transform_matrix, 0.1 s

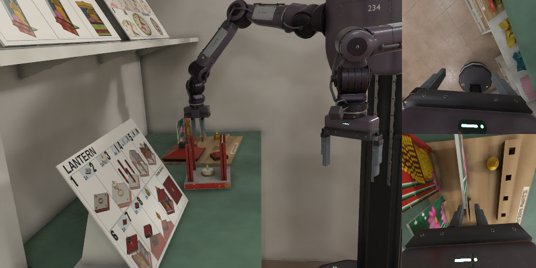R 231 -690 66, 0 0 -100, -57 82 0, 26. L 503 143 160, 0 0 -100, 0 -100 0, 110. Base. Camera 1336 541 479, -65 -72 -25, -73 68 -7
right matrix: -0.821 -0.572 -0.004 0.231 -0.572 0.821 0.002 -0.690 0.002 0.004 -1.000 0.066; gripper: 0.026
left matrix: 1.000 0.000 -0.002 0.503 0.000 -1.000 0.001 0.143 -0.002 -0.001 -1.000 0.160; gripper: 0.110
base: 0.000 0.000 0.000

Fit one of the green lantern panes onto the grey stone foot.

right matrix: -0.824 -0.566 0.003 0.223 -0.566 0.824 0.000 -0.698 -0.003 -0.002 -1.000 0.065
left matrix: 1.000 0.000 -0.001 0.503 0.000 -1.000 -0.001 0.144 -0.001 0.001 -1.000 0.160
